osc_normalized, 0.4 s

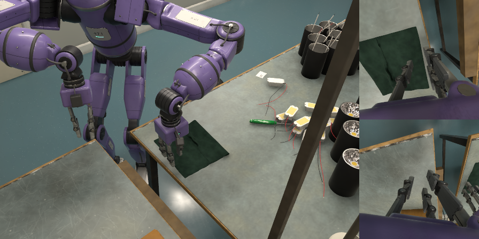R 543 70 159, 25 9 -97, -35 94 0, 30. L 511 365 44, -3 4 -100, 64 -77 -5, 36. Camera 1321 472 965, -73 -8 -68, -11 99 0

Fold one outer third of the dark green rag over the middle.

[0.000, 0.000, 0.000, 0.000, 0.000, 0.000, 0.54, -0.003, 0.006, -0.141, 0.000, 0.000, 0.000, 0.45]
